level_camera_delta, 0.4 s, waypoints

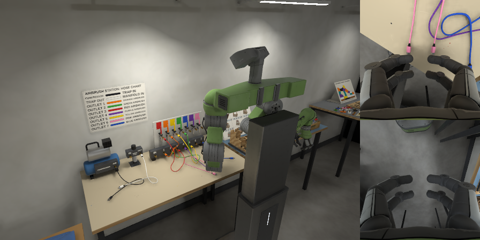R 829 784 1307, 0 100 1, -41 -1 91, 25, tips 18 -21 131, 18 21 130, -18 21 131, -18 -21 131. L 242 875 1321, 0 100 1, 41 -1 91, 25, tips 18 21 130, 18 -21 130, -18 -20 130, -18 20 130. Base. Camera 982, -1 39 92, 100 3 0

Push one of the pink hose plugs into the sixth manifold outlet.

R505505512499500500501t500499500i500500500m500500500r500500500 L505502511499499501501t500500500i500500500m500499500r500500500 B531462500
